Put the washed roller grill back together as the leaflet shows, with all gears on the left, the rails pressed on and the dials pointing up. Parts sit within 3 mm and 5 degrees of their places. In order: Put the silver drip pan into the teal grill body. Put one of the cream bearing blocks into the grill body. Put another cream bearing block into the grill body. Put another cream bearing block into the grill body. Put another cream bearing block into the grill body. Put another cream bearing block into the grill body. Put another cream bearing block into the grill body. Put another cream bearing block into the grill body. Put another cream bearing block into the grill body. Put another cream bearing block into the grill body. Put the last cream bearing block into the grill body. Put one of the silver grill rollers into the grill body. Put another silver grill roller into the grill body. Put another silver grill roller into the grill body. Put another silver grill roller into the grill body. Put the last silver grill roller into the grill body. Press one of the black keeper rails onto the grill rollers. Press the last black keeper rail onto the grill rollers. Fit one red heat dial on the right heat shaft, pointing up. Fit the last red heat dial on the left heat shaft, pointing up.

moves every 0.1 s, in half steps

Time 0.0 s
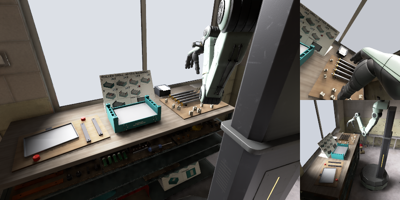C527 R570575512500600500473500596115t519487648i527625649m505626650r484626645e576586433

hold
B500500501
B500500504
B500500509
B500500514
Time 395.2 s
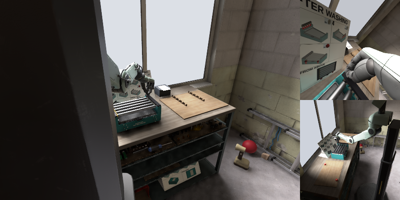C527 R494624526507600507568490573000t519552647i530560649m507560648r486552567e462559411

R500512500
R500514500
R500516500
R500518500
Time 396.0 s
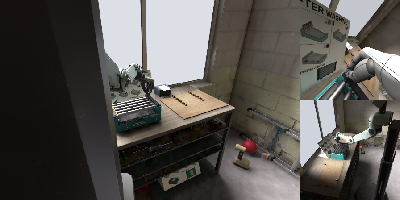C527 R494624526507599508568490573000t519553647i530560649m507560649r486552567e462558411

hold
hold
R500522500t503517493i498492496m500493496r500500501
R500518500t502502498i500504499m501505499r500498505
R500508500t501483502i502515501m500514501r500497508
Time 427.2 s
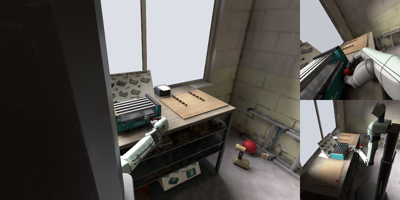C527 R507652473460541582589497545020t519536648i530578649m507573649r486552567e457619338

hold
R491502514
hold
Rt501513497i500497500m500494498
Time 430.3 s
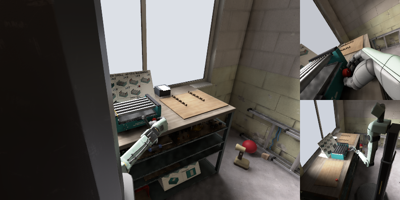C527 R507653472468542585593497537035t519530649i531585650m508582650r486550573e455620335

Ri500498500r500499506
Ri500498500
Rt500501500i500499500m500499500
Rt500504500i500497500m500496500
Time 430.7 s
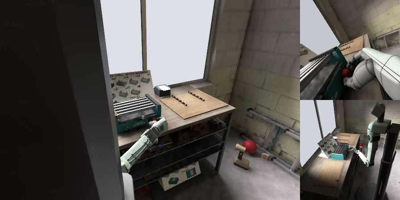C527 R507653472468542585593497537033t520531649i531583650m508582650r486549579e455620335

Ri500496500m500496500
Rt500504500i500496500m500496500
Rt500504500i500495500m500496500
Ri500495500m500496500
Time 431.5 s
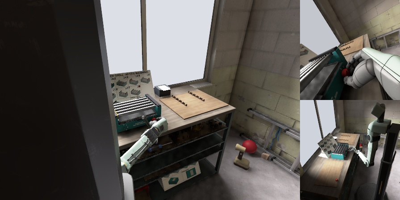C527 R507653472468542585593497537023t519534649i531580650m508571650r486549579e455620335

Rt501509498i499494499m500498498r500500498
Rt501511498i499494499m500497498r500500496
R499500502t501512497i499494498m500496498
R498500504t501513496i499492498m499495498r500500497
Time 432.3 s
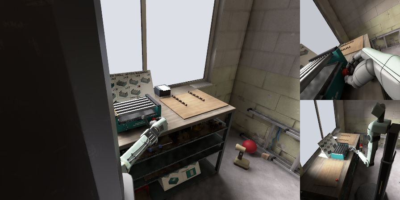C527 R507653472468542585593497536017t519537648i531578650m507569648r486550571e455620335

R496498509t503520494m500494498r500501497
Ri498488496r500501497
R495500511
R493500514r500501498
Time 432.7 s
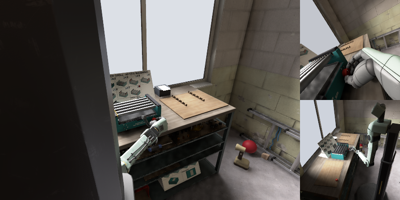C527 R507653472468542585593497536017t518537648i530578650m507569648r486551568e455620336

hold
hold
hold
R496500509503498499500
R497500507504498497500
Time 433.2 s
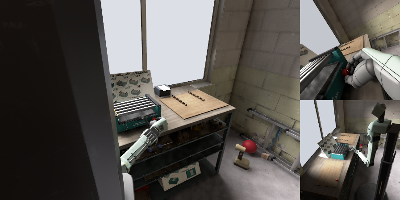C527 R507653472468542585593496536017t518537648i530578649m507569648r486551567e455620336

R497500505503500495500
R499500502
R499500502i499487497m500496499
R498500499
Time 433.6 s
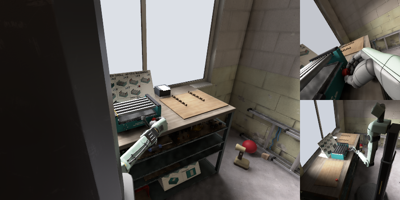C527 R507653472469542586593494536017t519537648i531578650m507569648r486551567e455620335

hold
Rt502522493i498485495m500494498
R499498502
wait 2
Rt501511497i499493498m500498499
Rt500501500i500501500m500501500
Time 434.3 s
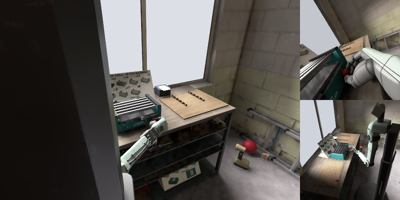C527 R507653472469542586593494536017t520537648i532578650m507568648r486551567e455620335

Rt500499500
Rm500501500
Ri500501500m500502501
R500500500501500498500t500500499
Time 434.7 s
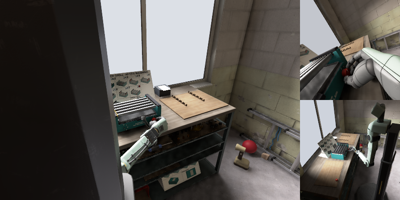C527 R507653472469541586593494536020t519535649i532580650m507568648r486551567e455620335

Rt500496500i500505500m500507501r500500501
Rt500493500i499505500m501516501r500498506
R499500502i499503500m501515501r500497508
Rt500497500i499500500m501507501r500498508
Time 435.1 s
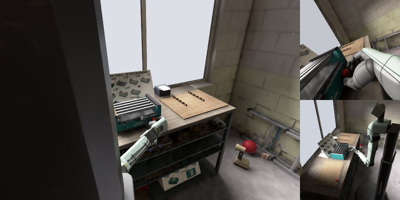C527 R507652472470541586593493536037t519529648i531585650m508584649r486549574e455620335

Ri500498500r500499506
Rr500500504
hold
Rr500500501
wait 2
R499500502
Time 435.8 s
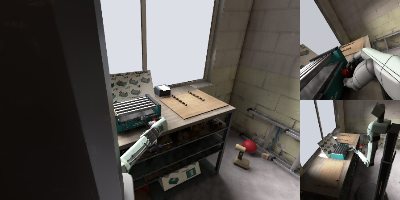C527 R507653472470541586593493536036t519528648i531583650m508583650r486548579e455620335

R498500504
R497500505
R497500505
hold
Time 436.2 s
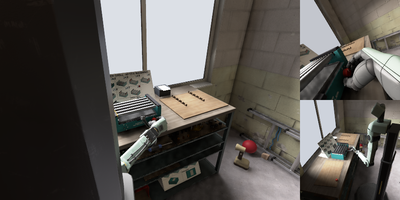C527 R507653473470541586593493536036t519528648i531583650m508583650r486548579e455620336

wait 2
Rt500503500i500496500m500497500
Rt500504500i500495500m500495500
Rt500504500i500494500m500495500
Rt500504500i500494500m500495500
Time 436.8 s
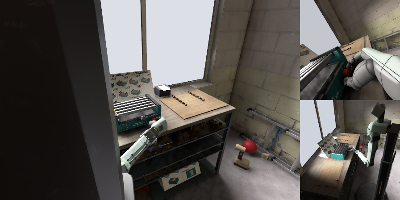C527 R507652473470541586593493536028t519532648i531579650m508579650r486548579e455620336

Rt500503500i500498499m500495500
R497500501t500503500i500499499m500495500
Rt500498500m500495500
Rt500502499i499497499m500499499
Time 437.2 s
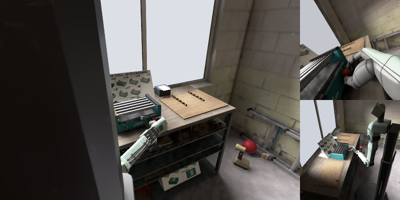C527 R507652473470541586593493536024t519533648i531579650m508574650r486548579e455620336

Rt501509498i499493499m500496498r500501498
Rt502516496i499491498m499493496r500500496
Rt502517496i499490498m499492497
R497500501501498498500i499490497r500500497
R500500500502498496500t501516496i499489497r500500497
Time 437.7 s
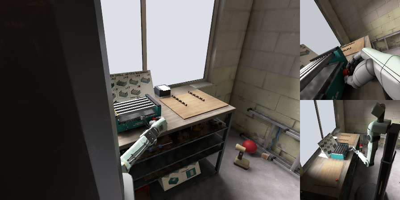C527 R507652473470541586593492536020t520536648i531578650m507573649r486548575e455620336

R499500502503500495500r500500497
R497500501503500493500r500501497
R497500501503500493500r500501497
R499500502503500493500
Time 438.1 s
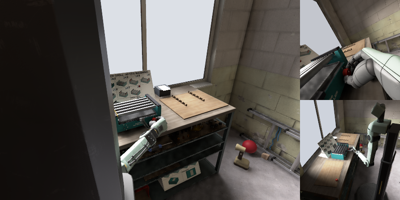C527 R507653473472541587592487536020t520536648i531578650m507572649r486549571e455620335

R499498502503500495500i498489497r500501497
Rt500513496i498491497m500495498
Rt501512497i499492498m501496499r500501498
Rt501514496i499491497m500495498r500502499
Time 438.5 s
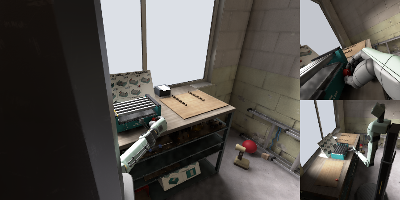C527 R507652473473540587592485536020t519535648i531577650m508573649r486550568e455620335

hold
Rt502517495i498490497m500493497
hold
R500500500
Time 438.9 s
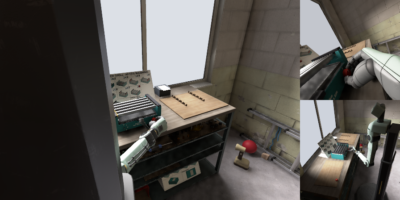C527 R507652473473540587592485536020t519536648i531577650m508573649r486552567e455620335

R502500496
R504500495499498502500
R505500494498500504500
hold
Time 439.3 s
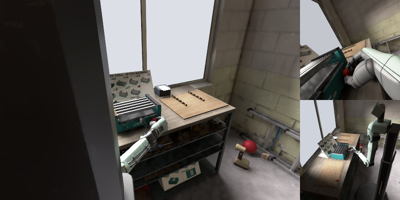C527 R507652472472540587592486536020t519536648i531577650m508573649r486552567e455620335

hold
hold
hold
R497500501499500502500
R496500503
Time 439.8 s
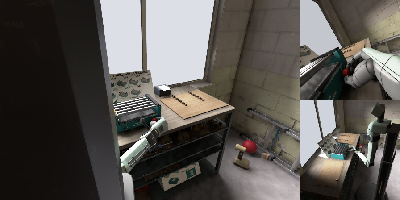C527 R507652472472540587592487536020t519536648i531577650m508573649r486552567e454620335

R496500503499498502500
R498500504498500504500
R498500504
R498500504499500502500m500494498
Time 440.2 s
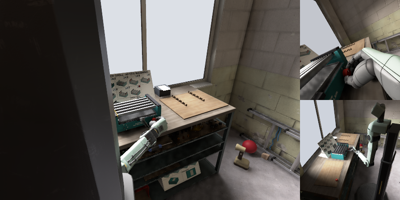C527 R507653473471541587593489536020t519536648i531577650m508573649r486552567e455620335

hold
hold
hold
R496500503
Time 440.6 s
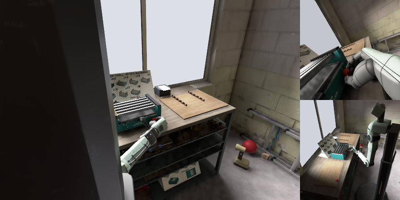C527 R507653473471541586593490536020t519536648i531577650m508573650r486552567e455620335

R496500505
R497500507
R496502509
hold
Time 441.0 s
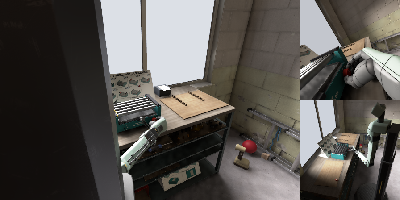C527 R507652473471541587593490536020t519536648i531577650m508573650r486552567e455620336

R495502511
R494502513t503517495
R494502513
R493502514
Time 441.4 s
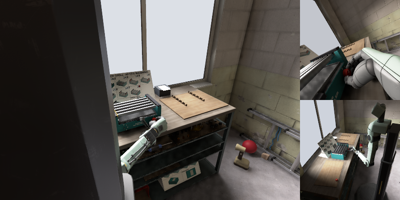C527 R507652473471540587593490535020t519536648i531577650m508573650r486552567e455620336

hold
Ri499491498m499493497
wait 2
R495502511
hold
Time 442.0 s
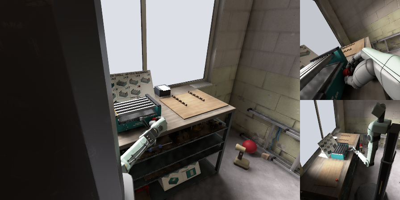C527 R507652473471540587593490535020t519536648i531577650m507572649r486552567e455620336

R497500507
R497500505
R498500504
R499500502
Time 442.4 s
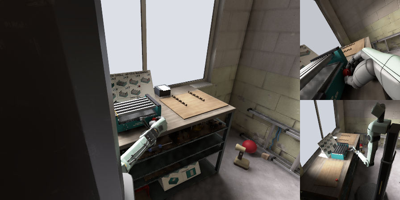C527 R507652473471541587593490536020t519536648i531577650m507572649r486552567e455620336

R500500500
R499500497
hold
Rt501513497i498491498m500495498
R501500498t501511497i498492498
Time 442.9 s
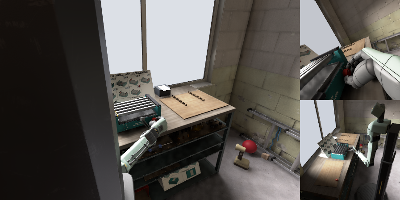C527 R507652473471541587593490536020t519536648i531577650m507573649r486552567e455620335

hold
Rt502514496i499491497
Rt502516496i499490497m500494497
Rt501513497i499493498m500495498
Rt500504499i499498499m500498499
Rt500499500i499501500m500501500
hold
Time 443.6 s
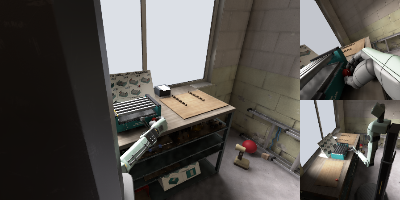C527 R507652473471541586593490536023t519534649i531578650m508573649r486552567e455620335

Rt500499500i500501500m500501500
Ri500501500m500501500
Rt500497500i500503500m500503500
Rt500494500i500506500m500509500r500498503
Rt500494500m500509501r500497507
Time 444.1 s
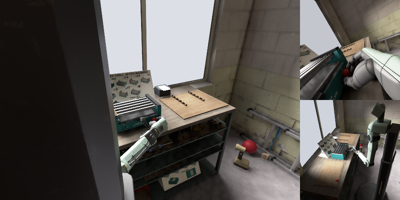C527 R507653472471541586593490536031t519530649i531582650m508578649r486551568e455620335

Rt500497500m500507501r500497508
Rr500499507
Rr500500505
Ri500499500r500500503
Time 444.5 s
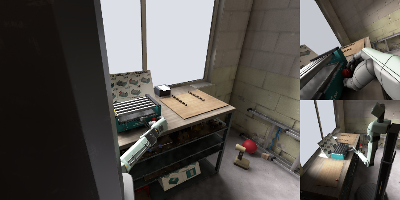C527 R507652472471541586593490536038t519527649i531585650m508584650r486549578e455620335

Rm501500500
Rt501500500
Rr500500501
hold
Rt500499500i500502500m500502500
R501500494t500497500i500503500m500503500
R504500486
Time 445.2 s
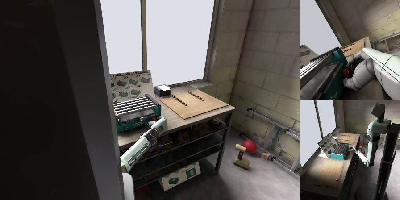C527 R507652472471541586593490536041t519526649i531586650m509586650r486549580e455620335

R509498480
R512494475
R511490472496498498500
R507484472494498495500
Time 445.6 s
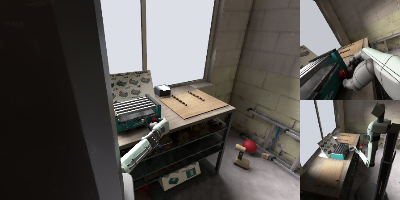C527 R509651467470542586592490537044t519524649i531587650m509587650r486549580e453620332

R502476477489496490500
R500466482482494487500
R498462481476494484500
R496460480475492484500
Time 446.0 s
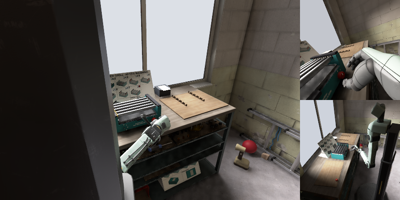C527 R510645461472555578590486542044t519524649i531587650m509587650r486549580e451620329

R490460484475492482500
R486462487474492481500
R484466488474492481500
R481470489475492482500
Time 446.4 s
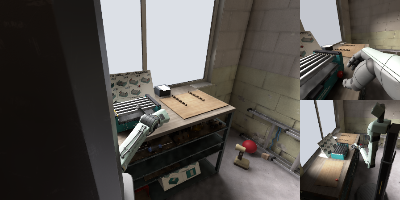C527 R507638457478574564585483550044t519524649i531587650m509587650r486549580e451620329

R478472490473490483500
R474472490473490483500
R471472491473492483500
R471474491474492481500
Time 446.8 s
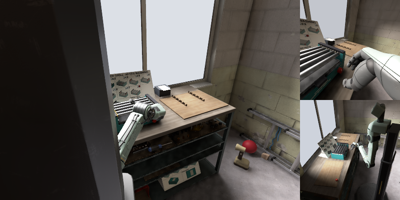C527 R502633454486587546579482558044t519524649i531587650m509587650r486549580e453620332

R473474492474490481500
R473476492473490483500
R474476490475492484500
R474476490475492484500
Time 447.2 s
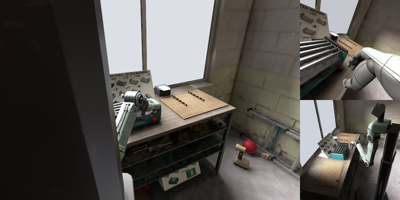C527 R497628450497596528573483566044t519524649i531587650m509587650r486549580e454620338

R475476493473490483500
R475478493471490482500
R475478493473492483500
R474478494473492483500
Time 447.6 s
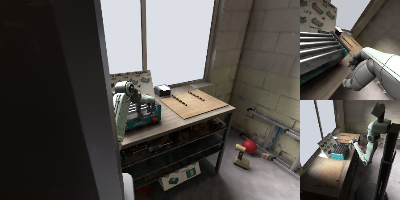C527 R492623447510599508567487573044t519524649i531587650m509587650r486549580e455619346

R474476494473490483500
R472476493473490483500
R473476492473492483500
R474478490473492483500
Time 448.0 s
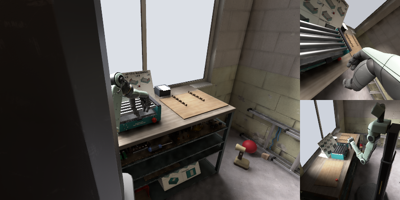C527 R487617444524596489561494579044t519524649i531587650m509587650r486549580e453617355

R479482492476492484500
R486488498481494489500
R491492500488498492500
hold
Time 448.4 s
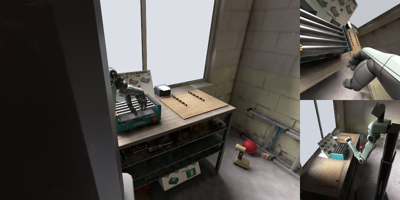C527 R484614442534591478557499582044t519524649i531587650m509587650r486549580e451615361

hold
hold
B500500502
B500500507
